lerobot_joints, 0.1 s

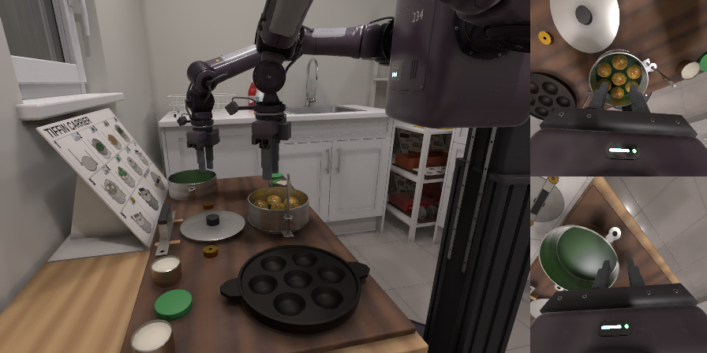R joints 97 24 -126 54 -66 24 -31, 625 -268 852, 0 0 -100, -43 -90 0, 30. L joints 108 11 -110 102 -70 13 -19, 419 -6 915, 0 0 -100, -33 -95 0, 40. Torso joints 705. Base. Camera 428 645 1115, 1 -95 -31, -100 0 -2
{"right_j1.pos": 97.3, "right_j2.pos": 23.8, "right_j3.pos": -125.8, "right_j4.pos": 54.2, "right_j5.pos": -66.0, "right_j6.pos": 24.2, "right_j7.pos": -31.1, "right_grip.pos": 27, "left_j1.pos": 107.5, "left_j2.pos": 10.9, "left_j3.pos": -110.4, "left_j4.pos": 101.8, "left_j5.pos": -69.9, "left_j6.pos": 13.4, "left_j7.pos": -18.8, "left_grip.pos": 36, "t1.pos": 705.2, "forward.pos": 0.0, "left.pos": 0.0, "turn_left.pos": 0.0}

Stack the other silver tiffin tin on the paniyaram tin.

{"right_j1.pos": 95.1, "right_j2.pos": 23.3, "right_j3.pos": -125.9, "right_j4.pos": 52.8, "right_j5.pos": -64.4, "right_j6.pos": 23.6, "right_j7.pos": -31.1, "right_grip.pos": 27, "left_j1.pos": 107.5, "left_j2.pos": 10.9, "left_j3.pos": -110.3, "left_j4.pos": 101.9, "left_j5.pos": -69.9, "left_j6.pos": 13.3, "left_j7.pos": -18.8, "left_grip.pos": 36, "t1.pos": 705.3, "forward.pos": 0.0, "left.pos": 0.1, "turn_left.pos": 0.0}
